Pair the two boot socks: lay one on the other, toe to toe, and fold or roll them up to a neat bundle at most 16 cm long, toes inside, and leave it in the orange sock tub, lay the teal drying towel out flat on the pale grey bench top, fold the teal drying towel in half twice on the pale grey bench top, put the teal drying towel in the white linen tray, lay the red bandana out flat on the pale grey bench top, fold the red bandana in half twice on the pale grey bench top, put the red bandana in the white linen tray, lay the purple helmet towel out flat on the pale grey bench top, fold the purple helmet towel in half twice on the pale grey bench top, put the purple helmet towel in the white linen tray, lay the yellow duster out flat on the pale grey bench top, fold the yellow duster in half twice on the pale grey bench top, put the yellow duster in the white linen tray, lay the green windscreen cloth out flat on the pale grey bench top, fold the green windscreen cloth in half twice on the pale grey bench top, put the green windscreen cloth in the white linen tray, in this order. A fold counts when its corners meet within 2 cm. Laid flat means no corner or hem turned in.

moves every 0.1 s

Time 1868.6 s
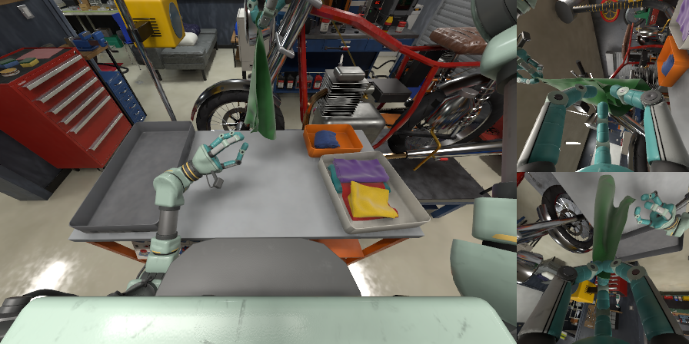C552 R500522364469588536415491448000t500493646i507502646m491506647e570504310 L485587347584469545547582469023t500521646i516491645m484491645e430639259 E500552

L512499508500503500500t500502502i504498502m497498502
L513498507500504500500t500502501
L514498506
L514497505500503500500m497498501
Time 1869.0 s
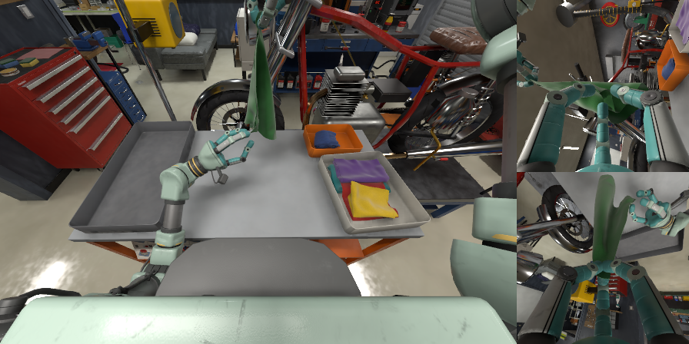C552 R500522364469588536415491448000t500493646i507502646m491506647e570504310 L488587350585469542546582467027t500522646i519489646m482489647e431638263 E500552

L515498504500502500500t500501500
L516497503
L517496502
L516496501
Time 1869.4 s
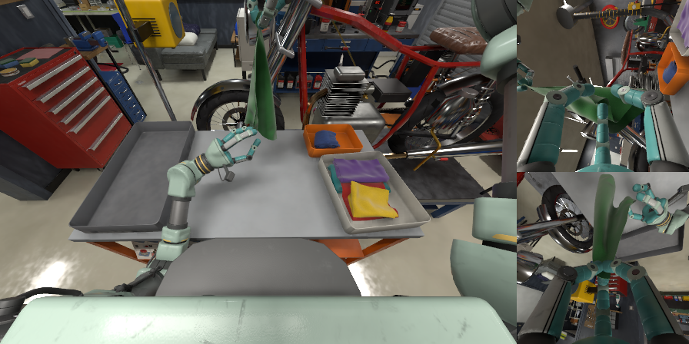C552 R500522364469588536415491448000t500493646i507502646m491506647e570504310 L494586351586469540546582466029t500523646i520489647m481489647e434638265 E500552

L514496501
L510497500
L506498500e508499504
Le505499503
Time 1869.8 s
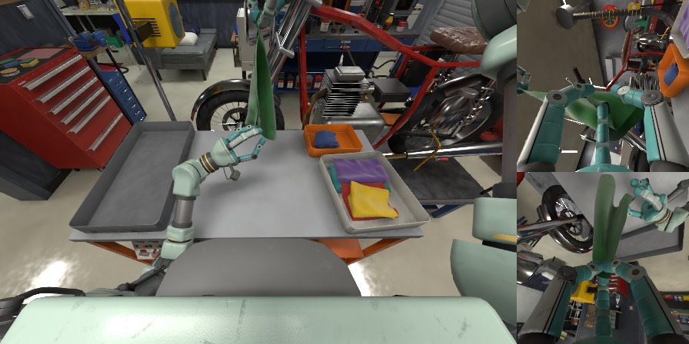C552 R500522364469588536415491448000t500493646i507502646m491506647e570504310 L497586352586469540546582466029t500523646i520489647m480489647e437638266 E500552

hold
hold
hold
hold
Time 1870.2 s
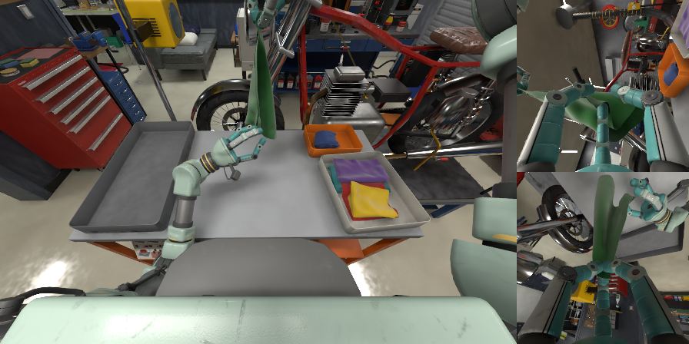C552 R500522364469588536415491448000t500493646i507502646m491506647e570504310 L497586352586469540546582466029t500523646i520489647m480489647e437638266 E500552

hold
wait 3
L501498498
L502497498
L503495498
